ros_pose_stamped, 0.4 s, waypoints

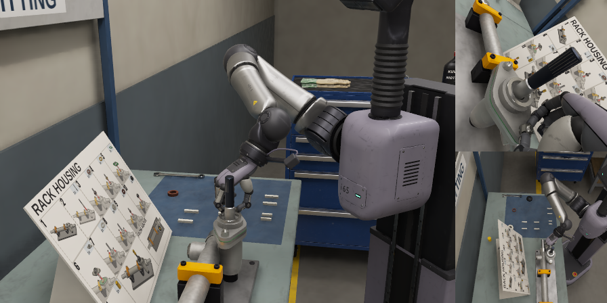R 386 -56 137, 1 0 -100, 100 -5 1, 4, tips 15 26 90, 16 49 92, 5 37 62, -9 34 56. Base. Camera 782 759 572, -41 -86 -31, -90 43 -1
pose: {position: {x: 0.3861, y: -0.0561, z: 0.1370}, orientation: {x: 0.725, y: 0.689, z: 0.003, w: 0.001}}
gripper: {position: 0.0040}
thumb: {thumb_x: 0.0148, thumb_y: 0.0262, thumb_z: 0.0904}
index: {index_x: 0.0157, index_y: 0.0491, index_z: 0.0923}
middle: {middle_x: 0.0052, middle_y: 0.0365, middle_z: 0.0624}
ring: {ring_x: -0.0087, ring_y: 0.0341, ring_z: 0.0555}
base: {forward: 0.0000, left: 0.0000, turn_left: 0.000}

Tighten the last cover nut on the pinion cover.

pose: {position: {x: 0.3859, y: -0.0559, z: 0.1365}, orientation: {x: 0.724, y: 0.689, z: 0.003, w: 0.001}}
gripper: {position: 0.0003}
thumb: {thumb_x: 0.0148, thumb_y: 0.0308, thumb_z: 0.0905}
index: {index_x: 0.0152, index_y: 0.0505, index_z: 0.0911}
middle: {middle_x: 0.0056, middle_y: 0.0369, middle_z: 0.0623}
ring: {ring_x: -0.0088, ring_y: 0.0334, ring_z: 0.0549}
base: {forward: 0.0000, left: 0.0001, turn_left: 0.000}
